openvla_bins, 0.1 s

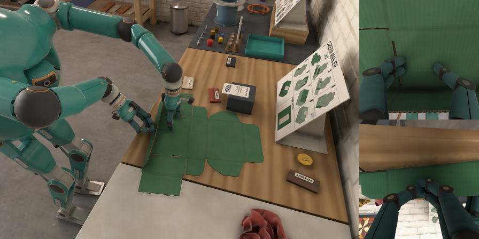R -113 38 950, 65 63 43, 20 -68 71, 0, tips 0 -1 142, 12 1 144, -12 -1 144. L -27 4 1035, -1 71 70, -20 68 -70, 60, tips 0 39 146, 12 -38 147, -12 -38 147. Base. Camera 742, 1 -72 -70

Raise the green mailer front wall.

124 127 128 128 128 128 1 128 128 128 128 128 128 128 128 128 128 128 128 128 128 128 125 128 128 128 128 128 128 128 128 128 128 128 128
